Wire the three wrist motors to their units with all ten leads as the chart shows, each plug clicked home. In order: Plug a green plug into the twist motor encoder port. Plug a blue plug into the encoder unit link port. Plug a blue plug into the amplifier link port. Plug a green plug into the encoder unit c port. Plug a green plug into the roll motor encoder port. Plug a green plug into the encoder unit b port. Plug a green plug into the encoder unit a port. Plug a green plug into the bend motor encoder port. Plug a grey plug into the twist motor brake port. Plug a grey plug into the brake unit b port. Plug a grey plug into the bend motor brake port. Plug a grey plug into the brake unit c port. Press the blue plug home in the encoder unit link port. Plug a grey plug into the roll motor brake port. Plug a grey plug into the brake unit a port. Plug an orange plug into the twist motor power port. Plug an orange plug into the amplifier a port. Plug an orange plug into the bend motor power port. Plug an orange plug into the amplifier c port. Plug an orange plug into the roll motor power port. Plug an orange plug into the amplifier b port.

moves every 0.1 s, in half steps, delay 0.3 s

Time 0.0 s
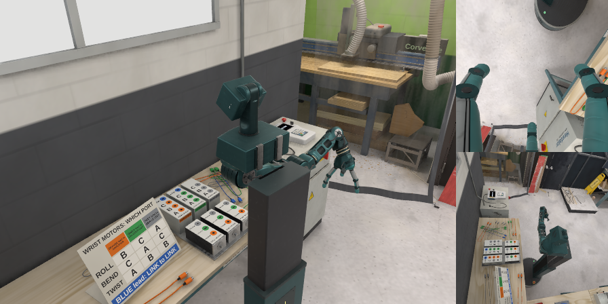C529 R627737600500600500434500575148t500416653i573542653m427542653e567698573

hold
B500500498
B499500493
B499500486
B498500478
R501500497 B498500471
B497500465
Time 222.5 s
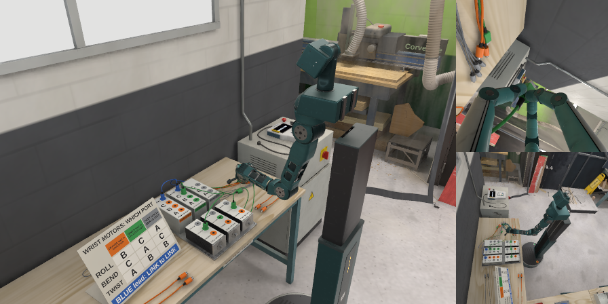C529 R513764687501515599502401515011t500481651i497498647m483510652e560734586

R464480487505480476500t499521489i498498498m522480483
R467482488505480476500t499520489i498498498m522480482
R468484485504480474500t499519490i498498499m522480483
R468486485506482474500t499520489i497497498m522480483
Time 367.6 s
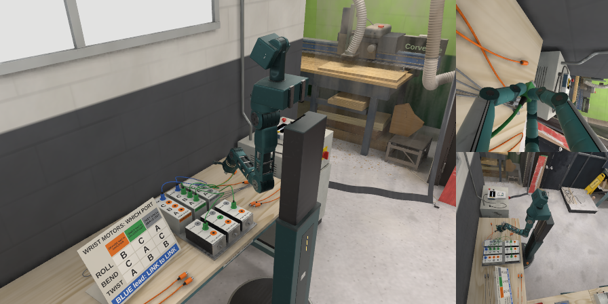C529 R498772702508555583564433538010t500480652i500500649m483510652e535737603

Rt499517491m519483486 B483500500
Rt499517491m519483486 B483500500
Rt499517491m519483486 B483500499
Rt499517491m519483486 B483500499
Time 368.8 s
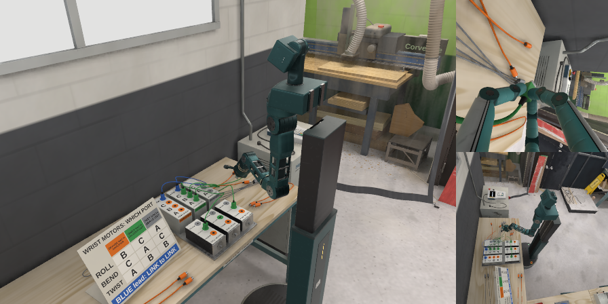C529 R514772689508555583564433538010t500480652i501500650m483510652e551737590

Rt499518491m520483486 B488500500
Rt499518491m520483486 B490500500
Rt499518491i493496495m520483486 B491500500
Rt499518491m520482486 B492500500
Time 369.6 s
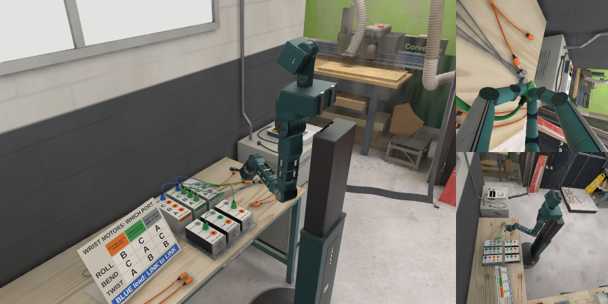C529 R522772683508555583564433538010t500480652i501500650m483510652e559737584

hold
hold
R497494497500494496500
R496488491503488492500
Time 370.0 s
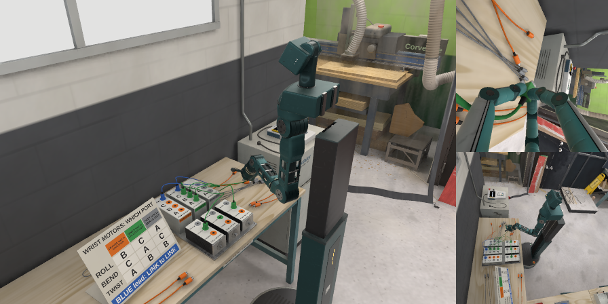C529 R523772682508555583564433538009t500480652i500500649m483510652e560737583

R494478485504482488500
R492472480505476485500
R489470479506474482500
R488472477508474482500
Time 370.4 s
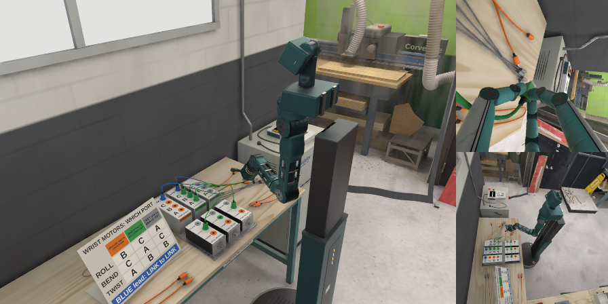C529 R523771681506554584561431540009t500480652i500500649m483510652e561737582

R484472478506474482500
R484472478506472482500
R484474478506472482500
R484474478508474482500
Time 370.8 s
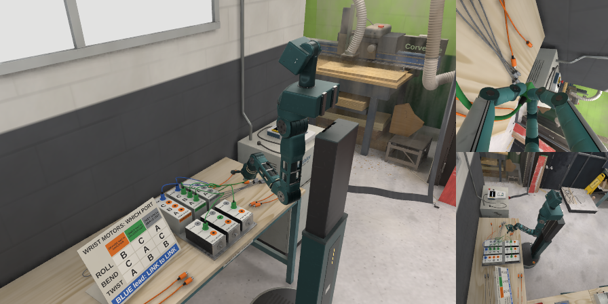C529 R520765677497550587544423546009t500480652i500500649m483510652e562737579

R486476478508474482500
R486480476506474482500
R486484478506474482500
R484484478508474482500
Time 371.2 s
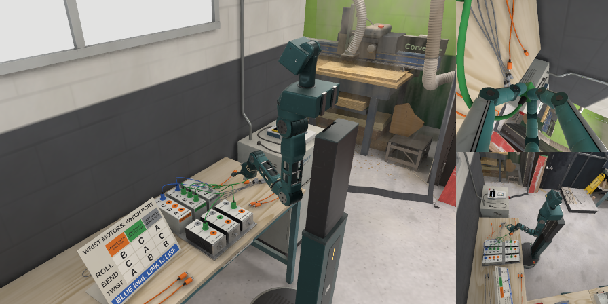C529 R517759672486547587524416549009t500480652i500500649m483510652e564737578

R487484479508474482500
R486486478508476482500
R488488477508476482500
R488488477508474482500
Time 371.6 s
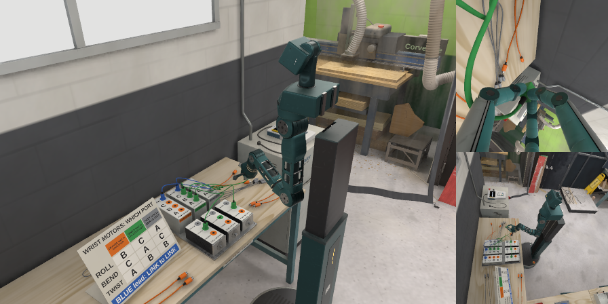C529 R513755667475545586503412547009t500480652i500500649m483510652e565736576

R489490479508474482500
R486490478508476482500
R486492478507476480500
R488492477507474480500
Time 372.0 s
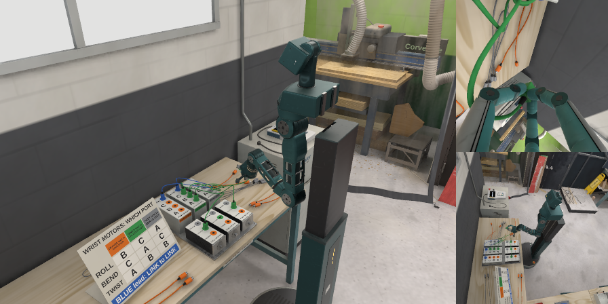C529 R510753662466544583483410541009t500480652i500500649m483510652e567736575

R489492479509474481500
R489492479509476481500
R487492479508476482500
R487492479508476482500
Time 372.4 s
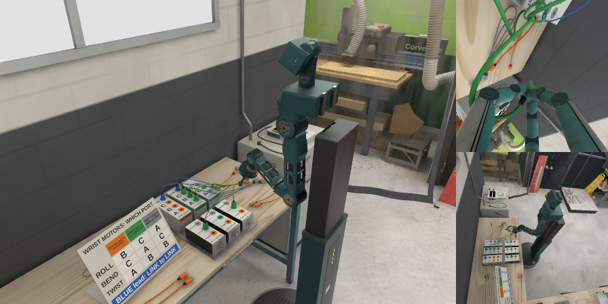C529 R507751657457545578463412531009t500480652i500500649m483510652e568736575

R486494478508474482500
R486496476509474479500
R487496475509476479500
R488496477508478482500
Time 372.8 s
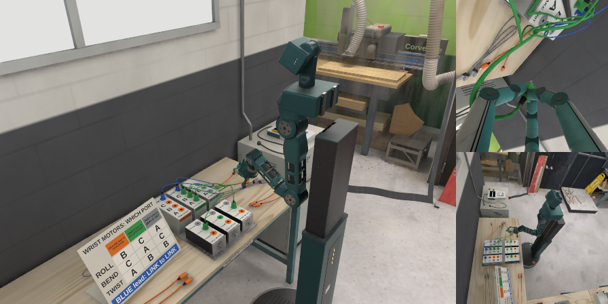C529 R505749653450547573447417517009t500480652i500500649m483510652e569736575

R494498485504486490500
hold
hold
hold
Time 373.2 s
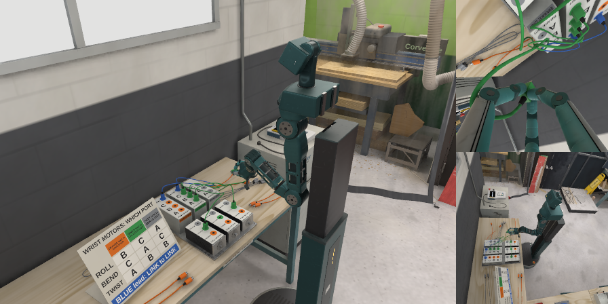C529 R502749647444550566434425502009t500480652i500500649m483510652e570736576

R494498492503490492500
R490498480506478484500
R487498475509474481500
R487500473509476481500
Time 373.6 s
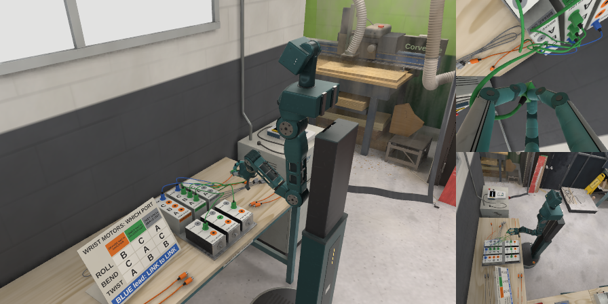C529 R501748647443551565433426499009t500480652i500500649m483510652e571736576

R485500474508476482500
R485498474507474480500
R487498475509474479500
R487498475509474481500
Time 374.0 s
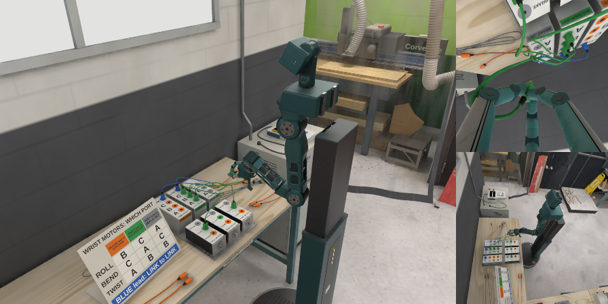C529 R498748641439555558425436482009t500480652i500500649m483510652e571736576

R487500475508476482500
R487500473508476482500
R485502474509476481500
R485504474509476481500
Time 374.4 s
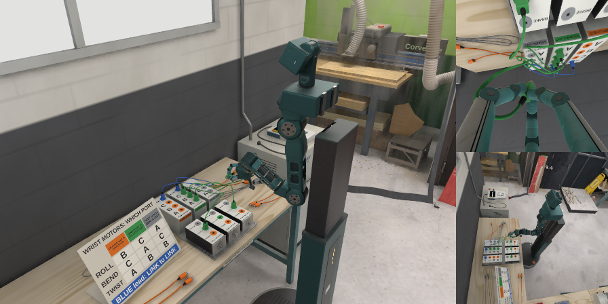C529 R496748636437560549422449463009t500480652i500500649m483510652e571736578

R487506473508476482500
R487506473508474482500
R487506473509474481500
R487504473509476481500
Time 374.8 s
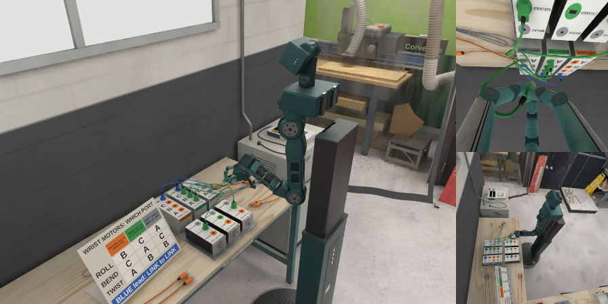C529 R493749630438566543424463447009t500480652i500500649m483510652e570736580

R487506473509476481500
R487508473509476481500
R488508472509476481500
R489510474509476481500
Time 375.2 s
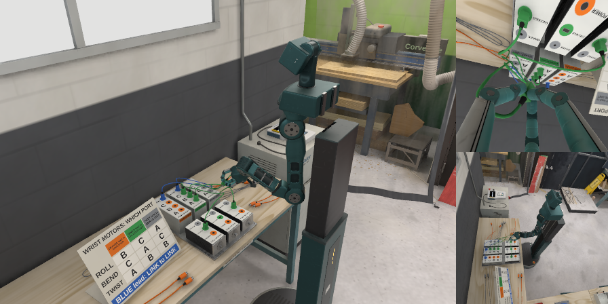C529 R490750624441572536431477432009t500480652i500500649m483510652e569736581

R491512473509476481500
R491514473509476479500
R490516476509478479500
R490518476510478478500
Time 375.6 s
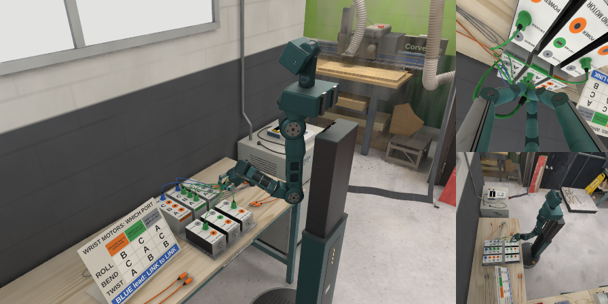C529 R488753618446578531442492419009t500480652i500500649m483510652e567736582

R493520477511478480500
R493522477511478480500
R493522479510478478500
R494522481509478479500
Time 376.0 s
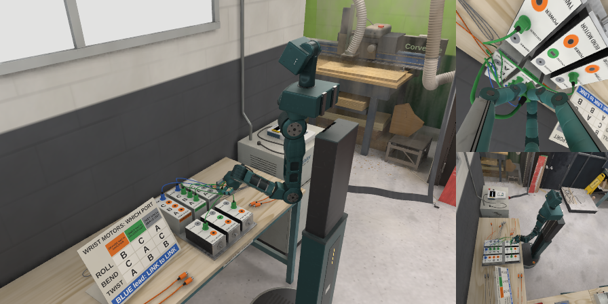C529 R486756613453584529456506410009t500480652i500500649m483510652e565737583

R496528484506484484500
R496534491504490490500
R498534494
R499532498
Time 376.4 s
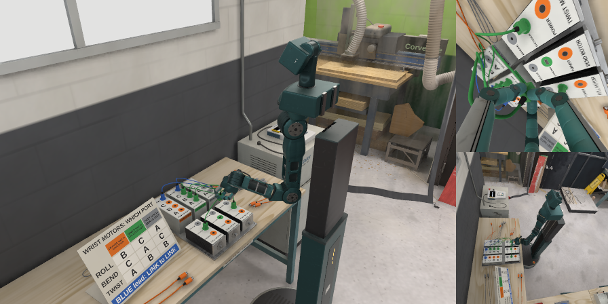C529 R485761608462588529472519406009t500480652i500500649m483510652e564737583

R500530500
R501528502
R501528502
R501530502
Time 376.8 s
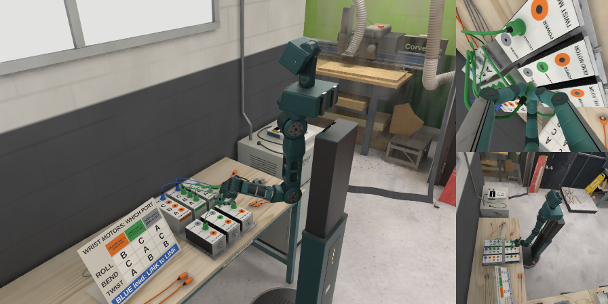C529 R484768607464589529476521405009t500480652i500500649m483510652e564737583

R500530500
R500528500
R500518500
hold
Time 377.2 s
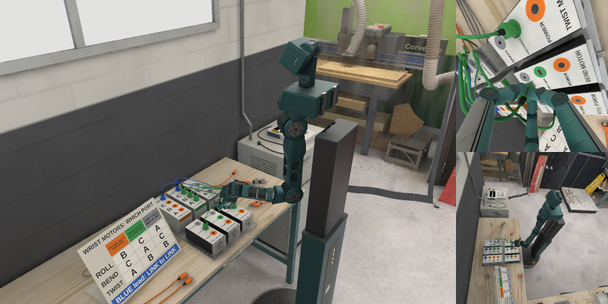C529 R484775608464589529475521405009t500480652i500500649m483510652e566737583

hold
hold
R499506498501500497500
R497510499500500496500
R497512497500500494500
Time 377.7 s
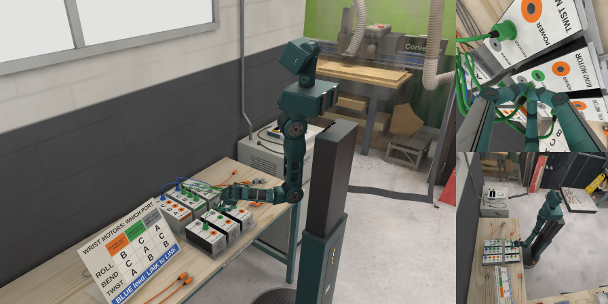C529 R484778608463589529476521405010t500480652i500500649m483510652e566737583

R497512497500500494500
R497514497500500494500
R497512499500500496500
R500510500501500497500
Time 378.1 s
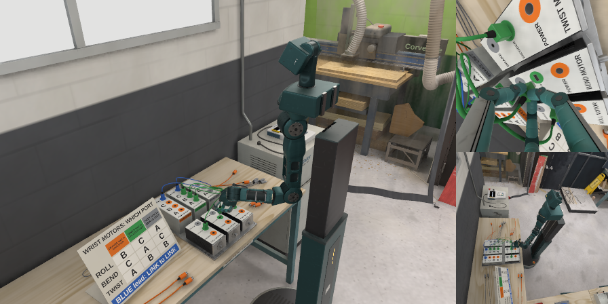C529 R484780607467590529476522405010t500480652i500500649m483510652e565737583

R500506500
R500506500
R500506500
hold
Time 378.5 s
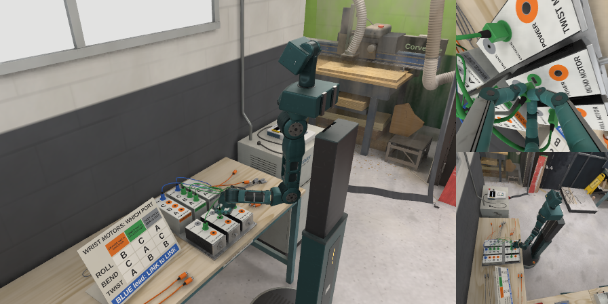C529 R484783607469591529477523405010t500480652i500500649m483510652e563737583

R500502500
hold
hold
hold
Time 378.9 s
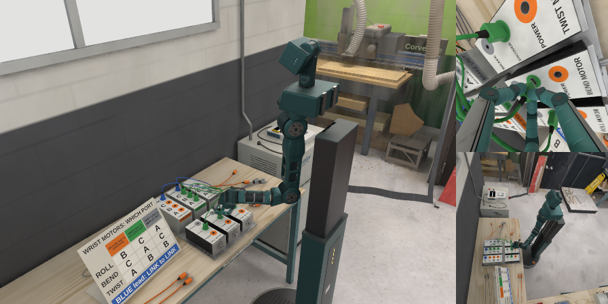C529 R484784607469591529477523405010t500480652i500500649m483510652e563737583

R500502500
R501502502
R501504502
R503504501
R502504499
hold
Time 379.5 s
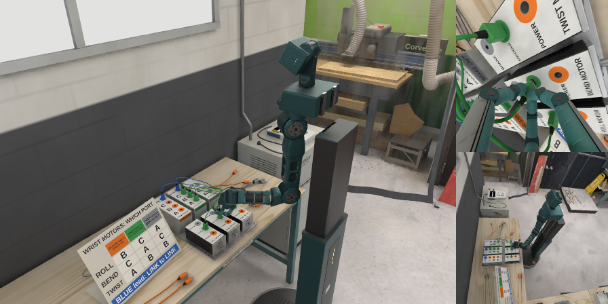C529 R484784607469591529477523405010t500480652i500500649m483510652e563737583

R500502500
R500504500
R500504500
R500504500
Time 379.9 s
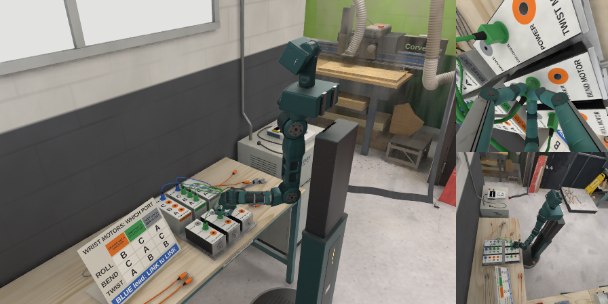C529 R484785607469591529477523405010t500480652i500500649m483510652e563737583

R500504500
R500504500
R500504500t500519491i485491488m523487486
R500506500t500521489i483490485m526485483
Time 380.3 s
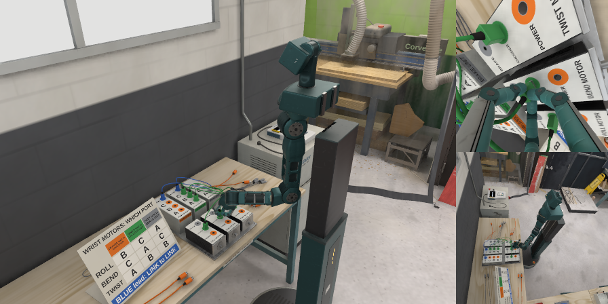C529 R484785607469590529477523405010t500480652i499500649m483510652e563737583

Rt500523488i480489483m528484481
R500506500
hold
hold
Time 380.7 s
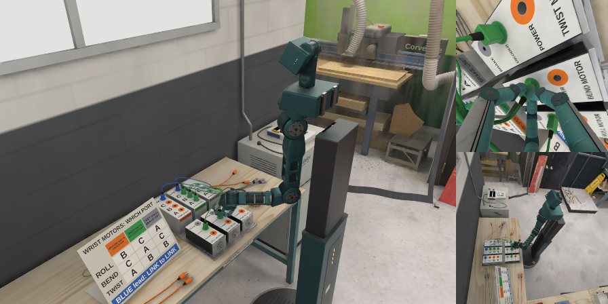C529 R484786607469590529477523405009t500481652i499500649m484510652e563737583

R500500500
hold
hold
hold
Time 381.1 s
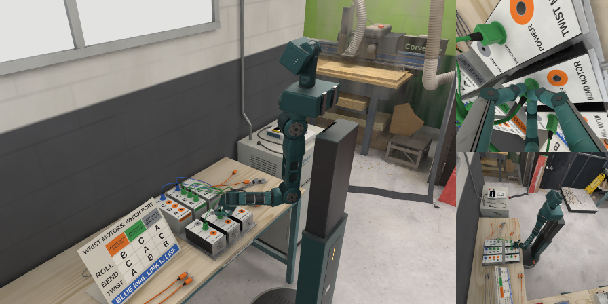C529 R484786607469590529477523405010t500481652i499500648m484509652e563737583

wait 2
Rt500516492i488493491m521488488
R500502500m520488488
R500504500
R500506500t500517492i487492490m522487487
Rt500520490i484491487m524486485
R498508501t500522488i482490484m527484482
Rt500523488i481489484m528483481
R499508503
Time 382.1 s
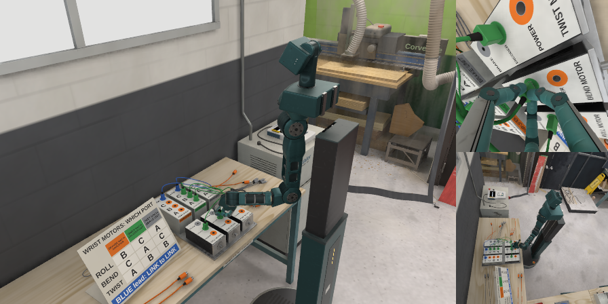C529 R484786607469590529477523405010t500480652i499499649m483510652e563737583

R499510503
hold
R499512503
R499512503
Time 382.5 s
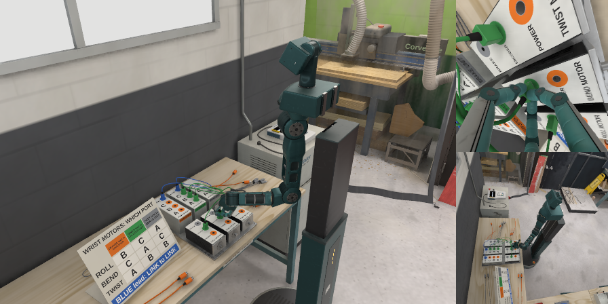C529 R484786607469590529477523405010t500481652i499499648m484509652e563737583

R499512503
R499510503
R499510503
R501512502
